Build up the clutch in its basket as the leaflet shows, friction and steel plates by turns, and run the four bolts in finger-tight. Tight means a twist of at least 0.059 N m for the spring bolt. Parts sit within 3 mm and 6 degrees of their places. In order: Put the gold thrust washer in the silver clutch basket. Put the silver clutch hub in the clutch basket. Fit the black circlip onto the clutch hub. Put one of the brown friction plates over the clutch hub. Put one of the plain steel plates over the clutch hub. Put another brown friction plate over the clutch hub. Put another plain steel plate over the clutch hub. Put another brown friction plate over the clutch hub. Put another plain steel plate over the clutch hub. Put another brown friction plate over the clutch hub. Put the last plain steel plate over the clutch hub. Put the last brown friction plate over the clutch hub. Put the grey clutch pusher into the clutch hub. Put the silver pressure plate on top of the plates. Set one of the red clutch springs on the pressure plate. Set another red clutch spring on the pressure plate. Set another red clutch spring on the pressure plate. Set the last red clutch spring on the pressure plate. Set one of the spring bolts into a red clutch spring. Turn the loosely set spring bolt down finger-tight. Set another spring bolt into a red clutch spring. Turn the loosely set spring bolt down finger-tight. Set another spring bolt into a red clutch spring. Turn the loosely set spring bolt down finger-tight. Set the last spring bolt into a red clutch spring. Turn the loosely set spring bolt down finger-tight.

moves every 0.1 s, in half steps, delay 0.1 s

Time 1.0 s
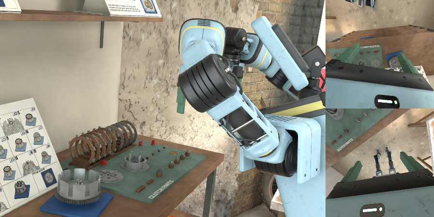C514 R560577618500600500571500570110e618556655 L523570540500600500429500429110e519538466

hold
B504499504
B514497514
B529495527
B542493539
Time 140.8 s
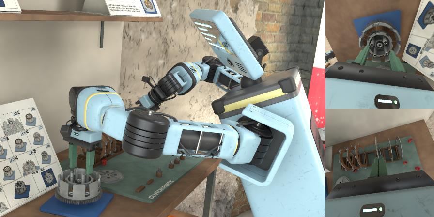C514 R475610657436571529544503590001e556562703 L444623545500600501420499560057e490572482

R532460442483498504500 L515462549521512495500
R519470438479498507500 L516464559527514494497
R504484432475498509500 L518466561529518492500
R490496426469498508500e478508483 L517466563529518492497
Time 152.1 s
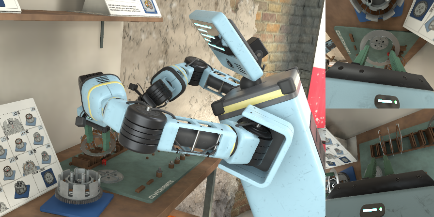C514 R462613617434571524543510589021e533562673 L453613569507595530416489553058e488571487

R471528518515502496500 L481508447478476501500e507484493
R471532516508500499500 L482510445478476501500
R476528515 L482514445478478501500
R482522510500500500500 L482520443480480501500
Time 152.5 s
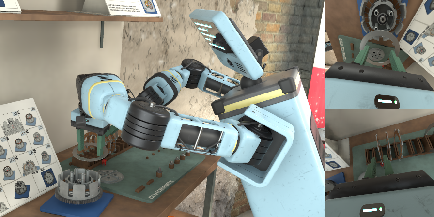C514 R456619621436570531544500590021e531564668 L449615557502599515408496538058e489568485

R489512505 L482520445482482501500
R496506501 L483524451484484500500
L487528464488488500500
L493530479494492501500
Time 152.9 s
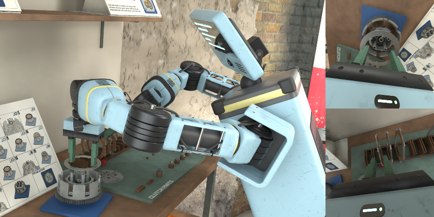C514 R454621622436570531544500590021e530566667 L445620546500600502403500526058e490569483

L495528489
L499526496498500500500
L500522498498500500500
L500516500
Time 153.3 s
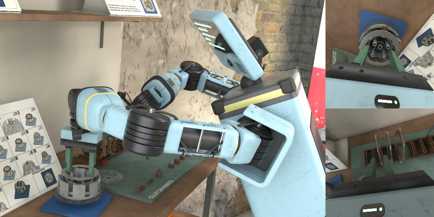C514 R454621622436570531544500590021e530566667 L444626544500600500403500524058e490571482

L500510500
hold
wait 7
R498502502
R493506503500500500497 L500502500
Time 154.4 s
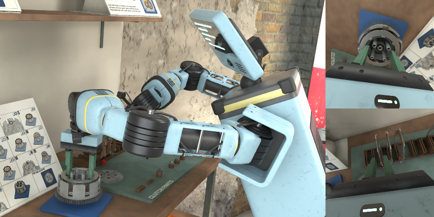C514 R454621622436570531544500590021e530566667 L444628544500600500403500523058e490572482

R489512505500500500507
R487514506500500500505 L498504500500498500500
R485514508 L498504500
R485516508 L500506500
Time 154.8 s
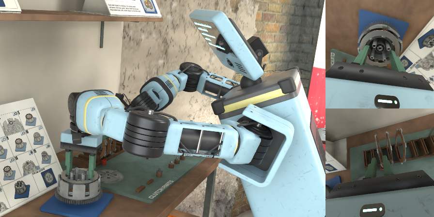C514 R452623623436571531545500590018e529568667 L444628544500600500403500523058e490572482

R489514507 L500506500
R493510505500500500487 L500506500
L500504500
R500502502 L500504500
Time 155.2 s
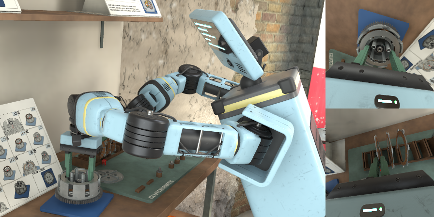C514 R449626624436570531544500590003e529570667 L444630544500600500403500523058e490573482

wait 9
L500500502
hold
hold
L500500500500500500492
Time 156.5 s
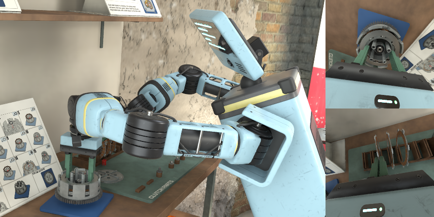C514 R449626624436570531545501590002e529570667 L444630544500600500403500523058e490573482

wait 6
L500500500500500500505
hold
hold
hold
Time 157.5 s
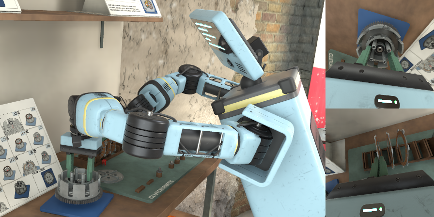C514 R449626624436570531545501590002e529570667 L444630544500600500403500523050e490573482

R500498500 L500496500500500500505
R500494500 L500492500
R500486500 L500486500500500500497
R502476500 L500478500e501484504
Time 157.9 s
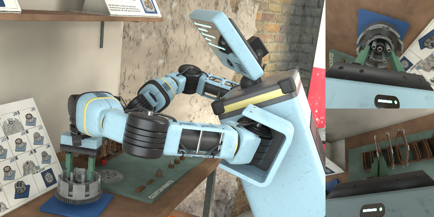C514 R449626624436571531545500590002e529569667 L444629544500600500403500523055e490573482

R504470499e504480501 L500468502
R509464495 L501462504502502500500
R515454492 L504460515508508499500
R526456488 L507468521510512497500
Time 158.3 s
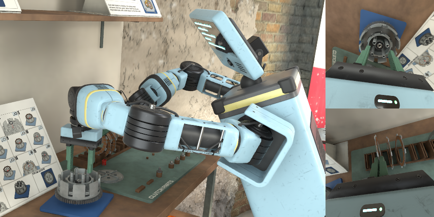C514 R450619624436570531545501590002e530565667 L444623545499600501403499523052e490569482

R533448480496500501500 L507468533516518500500
R542448474492500501500 L512472542520522501500
R551450471490498503500 L516474547522524499500
R553452467485498504500 L515474549524524499500
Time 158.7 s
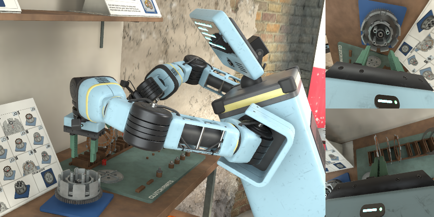C514 R456610621436571530544503590002e533559669 L445617550500600510406497533052e490568482

R547462468481498505500 L515474551524526499500
R536474471477498505500 L515474549525526497503
R524488473473498506500 L516474547525524497500
R513498478471498508500 L516474545522524499496
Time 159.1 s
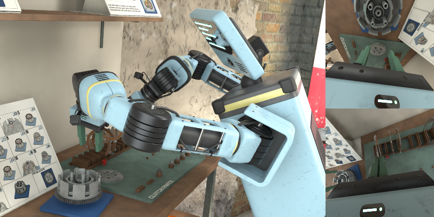C514 R467600613433572518542517589002e536555673 L449610562506596529415490551055e490569483

R507504479468498510500 L516472547522524499500
R507506481466498509500 L516472547524524499500
R507504479466496509500 L516472547524524499500
R507504479468496510500 L516474545522524499500
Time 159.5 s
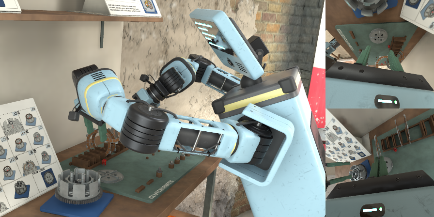C514 R470601608428569501539540583002e537560680 L453604572513589543425480563051e488570486

R507504481468496510500 L516480545522524499500
R507504481469496508500 L518488547520520499500
R507502481469498508500 L521500549516518498500
R506502483471498508500e507532521 L524506548514514498500
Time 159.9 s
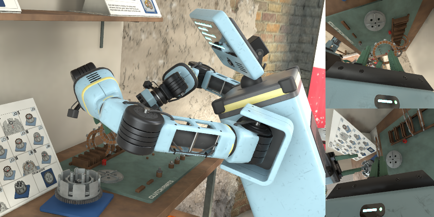C514 R471602604424562482534561571002e539568686 L456600582522581554437470571051e486573490

R504502486479498507500 L524512546512512500500e492510517
R503500492487498504500 L523512540510512499500
L516506531508508501500
R500504500498500500500 L511510520506504499500
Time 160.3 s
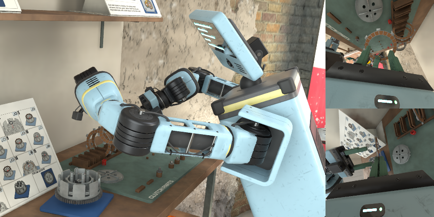C514 R472601601421555472530574561002e540573689 L461601592528576559444463574051e484575494

L505502509
hold
hold
hold
hold
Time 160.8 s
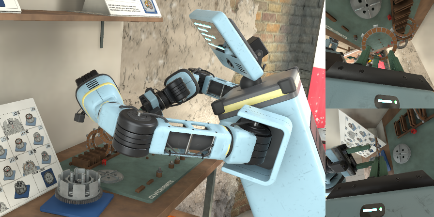C514 R472602601421555471530574560002e540574690 L463603594529574560445461574051e483576495

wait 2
L502506502
L503510505498502500500
L503514507
L505518511
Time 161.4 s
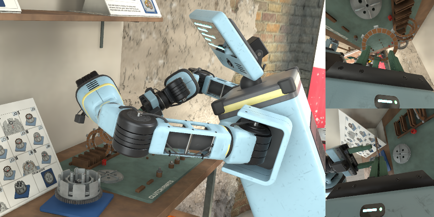C514 R472602601421555471530574560002e540574690 L463604595530575560446462575051e483577495

L507518511
L505514511498500502500
L503510508
L503506505500500500500
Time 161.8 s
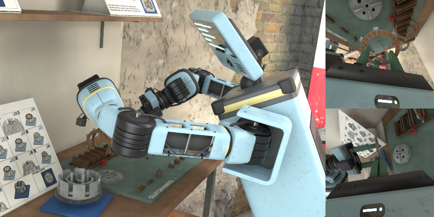C514 R472602601421555471530574560002e540574690 L464607597530575559446462575051e482578497

hold
L500500500500500500521
hold
hold
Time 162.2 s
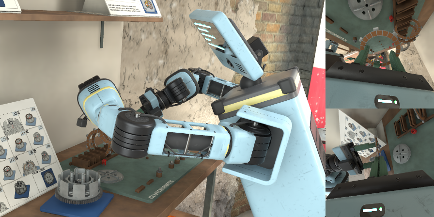C514 R472602601422555471530574560002e540574690 L464608598530575559446462575064e482578497

hold
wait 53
R500498500500500500514
R500498500500500500511
hold
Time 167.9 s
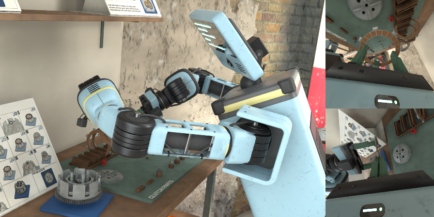C514 R472602601422555471530574560002e540574690 L464608598530575559446462575066e482578497

hold
R502502500500500500505
R502500500
R506496503
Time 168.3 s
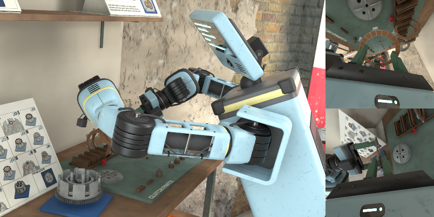C514 R472602601422555471530574560020e540574690 L464608597530575559446462575066e482578497

R514490504
R521486509 L500500500
R526486518504500501500
R524492532510502497500 L499502496500498500500
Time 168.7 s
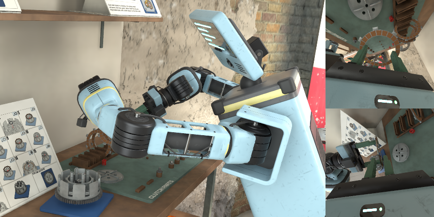C514 R476600602422555471530574560021e541573691 L464608597530575559446462575066e482578497

R519504551517502494500 L494504487496496501500
R513516568525502493500 L488506472488494502500
R509526582529502492500 L482506455481490505500
R506528588532502490500 L476510442475486507500
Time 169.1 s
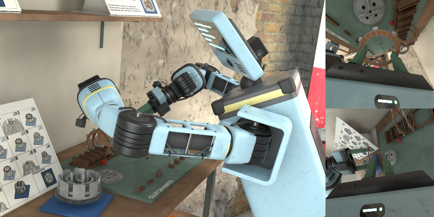C514 R479601615423561481533563570021e547569697 L462609593526579555444466575066e483577496

R506528588534504489500 L473512434473484506500
R506526588536504491500e529482520 L474512430471482508500
R505526590536504491500 L474512428471482508500
R505526590534504491500 L474510430471482508500
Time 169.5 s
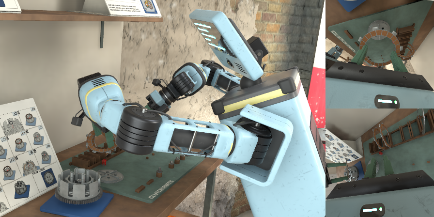C514 R481607634427569499538541583021e554567703 L457612579516590540436478573066e485573490

R506526588534504491500 L474510430471484506500
R506526588534504491500e524490514 L474510430471484506500e510480487
R506524588534504491500 L474512428471484508500
R503524581530504490500 L474514428473484508500
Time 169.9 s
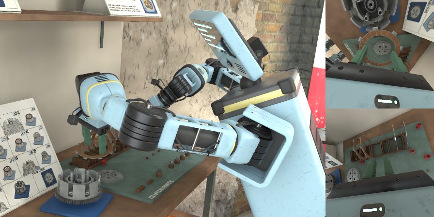C514 R482613653433572519543517589021e560565707 L451614563507597522428490568066e488570487

R494526568523502493500 L475518432475486507500
R487530551517502496500 L476522438479488505500
R479530531 L479526447483490504500
R477528517502500498500 L486528458488492502500
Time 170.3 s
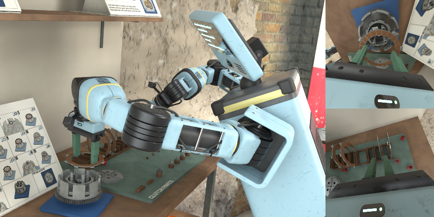C514 R480619666436570531544501590021e563566709 L446618549501600505421498562066e490569484

R480522509 L492530473492496503500
R487512504 L496530487496498501500
L499528496
L500524498
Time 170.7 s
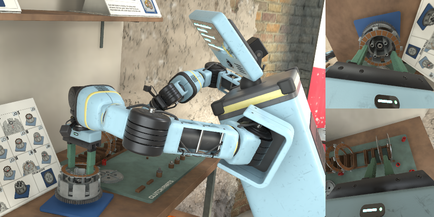C514 R477623668437571531544500590021e561569709 L444625544500600500419500559066e490571482

L500516500
L500510502
hold
hold
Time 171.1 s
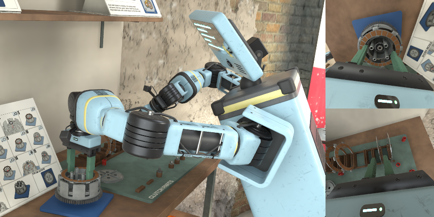C514 R477623668437571531544500590021e561569709 L444628544500600500419500559066e490573482

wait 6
R498502502
R495504503 L500502500
R493510505
R491512505502500500496 L498504498
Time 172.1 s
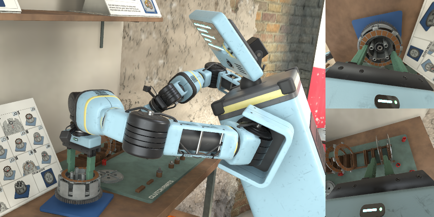C514 R476623669437571531544500590021e561569709 L444628544500600500419500559066e490573482

R489512505 L498506498
R489512507500500500497 L500506500
R489514507 L500506500
R489514507 L500506500
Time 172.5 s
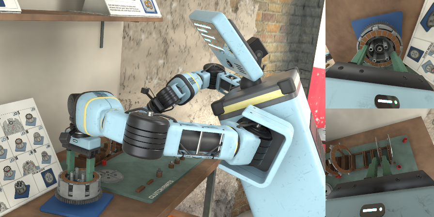C514 R474626670437571532544500590014e560571708 L444629544500600500419500559066e490573482

R491510505 L500506500
R493506503 L500504500
R496504501
hold
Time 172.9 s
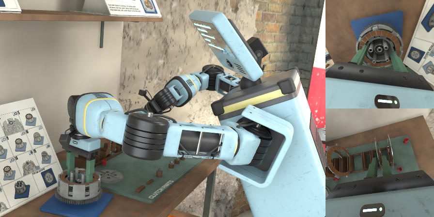C514 R472628671437571531544500590014e559572708 L444630544500600500419500559066e490574482

hold
R500500500500500500486
hold
hold
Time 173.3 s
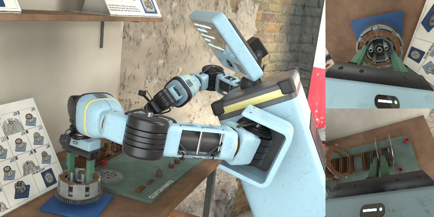C514 R472628671437571531544500590007e559572708 L444630544500600500419500559066e490574482

hold
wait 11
L502500502500500500493
Le499492504
hold
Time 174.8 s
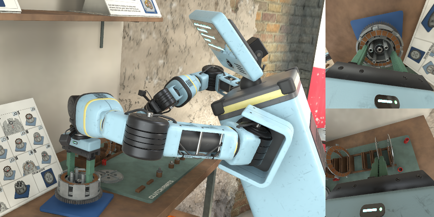C514 R472628671437571531544500590001e559573708 L444630544500600500419500559060e490574482

hold
hold
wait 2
L500500498500500500504
hold
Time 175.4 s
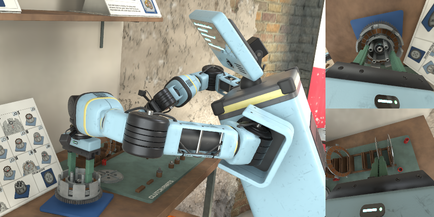C514 R472628671437571531544500590001e559572708 L444630544500600500419500559059e490573482

L500500500
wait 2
R500496500
R502492500
R502484500 L500500500500500500503
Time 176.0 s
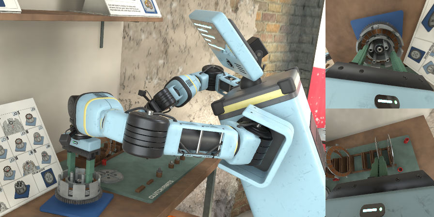C514 R472628671437571531544500590001e559572708 L444630544500600500419500559063e490573482

R502478498
R507468497 L500496500500500500497
R511462495 L500492500
R518454490e512468500 L500484500
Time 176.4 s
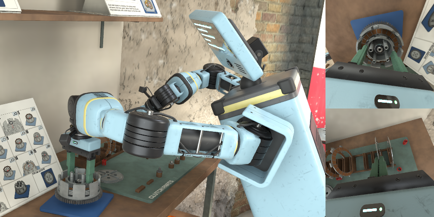C514 R473623671437571531544500590001e560570708 L444630544500600500419500559063e490573482

R524450485498500502500 L500478500
R530446474496500501500 L502468502500502500500
R533446464494500501500 L503458508504502501496
R536448448490500503500 L507458519508506497500
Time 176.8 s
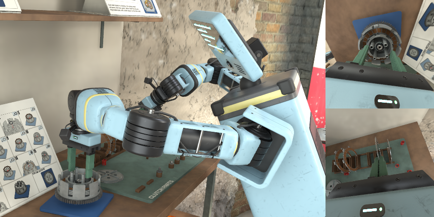C514 R478613667436571530544502590001e563564708 L444625544500600500420500560061e490571482

R537450441485498504500 L510460532515510496496
R528458433483498506500 L513462548523512495500
R516470430479498505500 L518464557527514494497
R499484423475498507500 L520466561529516492500e497494508
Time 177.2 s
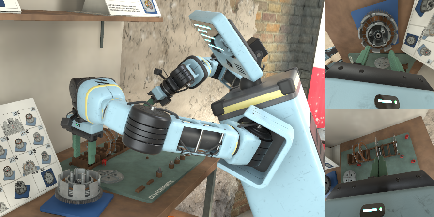C514 R485602655434571522543512589001e563559707 L446616551502599511424495564053e490570483

R485496417471498508500 L517464563529518492497
R478504414468496510500 L519464563529518492500
R476506416466496509500e465520479 L520468561529518492497
R476504416466496509500 L519464563531518492500
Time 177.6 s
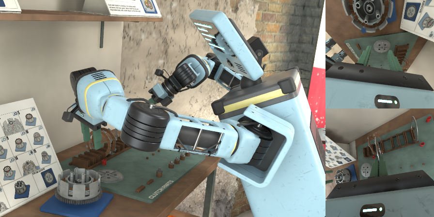C514 R483600637429571506540533585001e556560702 L451609564511594531432484571047e489569485

R476504414466496509500 L522464562529516492500
R476502414466496509500 L522470560527514494500
R476502416466498509500 L522480558525514493500
R475502418468498510500e462530470 L523492554521512495500
